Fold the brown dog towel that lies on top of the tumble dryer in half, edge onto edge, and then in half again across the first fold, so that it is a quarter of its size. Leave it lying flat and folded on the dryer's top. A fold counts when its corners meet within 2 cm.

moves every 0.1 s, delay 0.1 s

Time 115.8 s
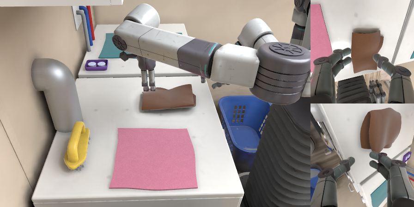C538 R551642460447584509417446514033t500475646i512524647m488524647e643660480 L496628441508596526505473596048t500533645i512468647m488468647e562573363

L523505516495499499500
L526507518494500498500
L530509520493500498500e500496514
L534511521492500498500
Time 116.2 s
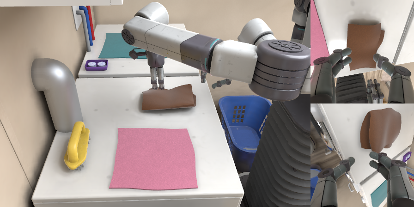C538 R551642460447584509417446514033t500475646i512524647m488524647e643660480 L505630446510598520504480598048t500533645i512468647m488468647e562573365

L536512518492500498500
L538514516492501497500
L534514512493501498500
L531514510494501498500
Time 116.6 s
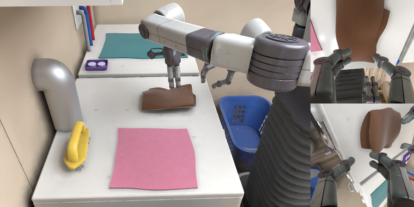C538 R551642460447584509417446514033t500475646i512524647m488524647e643660480 L520636454513599508503492600048t500533645i512468647m488468647e562571370

L526513507495501498500
L522512505496501499500
L514512501498500499500
L508514498
